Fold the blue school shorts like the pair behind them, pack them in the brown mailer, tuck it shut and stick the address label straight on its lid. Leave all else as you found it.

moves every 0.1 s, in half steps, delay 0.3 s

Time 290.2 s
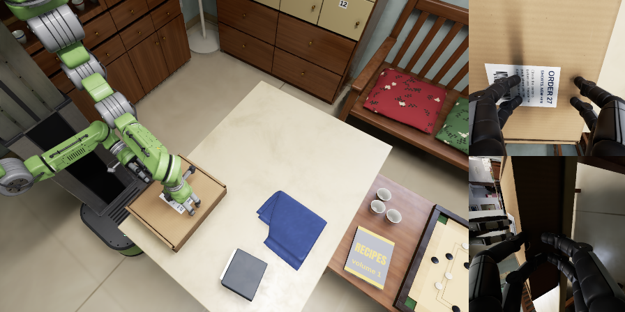C559 R412738368570549448461587529019t519464647i518500644m482507646r482494646e317692347 L452728339500600501580500440080t518548647i518453647m482452647r482547647e399670396

Rt500500501i500505504m500499501r500501501
R501500498t500502501i500506504m500498501r500501501
R504500497t500503501 Lr500501501
Rt500504500m500497499
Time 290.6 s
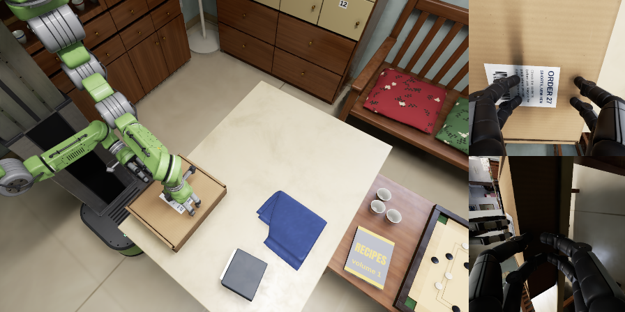C559 R411738369569550448460587530008t519474645i518498643m482506646r482495646e316692347 L452728339500600501580500440080t518548647i518452646m482452646r482547646e399670396

Rt500505500
Rt500505500 Lr500502501
Rt500505500r500503499 Lm500501501
Rt500505500
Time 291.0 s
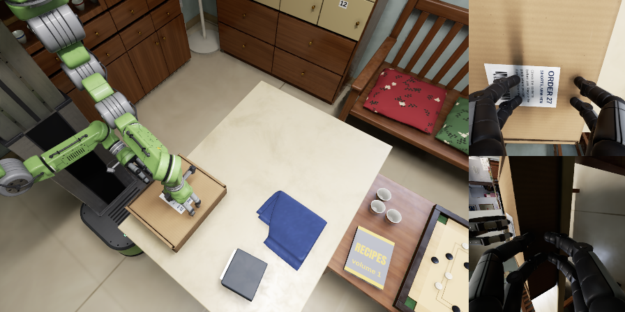C559 R412738368569550448460587530011t519476646i518504647m482507648r482493648e316692347 L452728339500600501580500440080t518548647i518452646m482452646r482547647e399670396

Rt500505500 Lr500502500
R501500498t500505500 Lm500501500
Rt500505500 Lr500503500
R501500498t500505500
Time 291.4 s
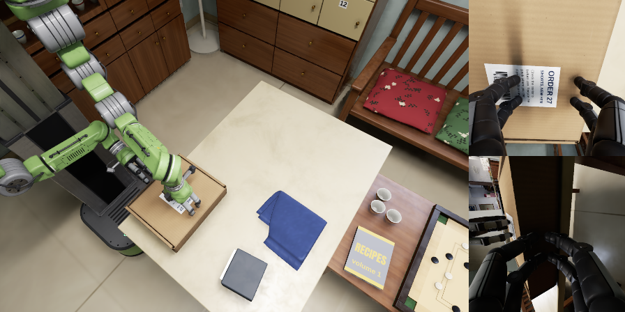C559 R412738368569550448460587530005t519483646i518504647m482507648r482493648e316692347 L452728339500600500580500440080t518548647i518453646m482452647r482547647e399670397

Rt500505500
Rt500505500
Rt500505500
R501502498t500503499i500495498m500494497r500506497
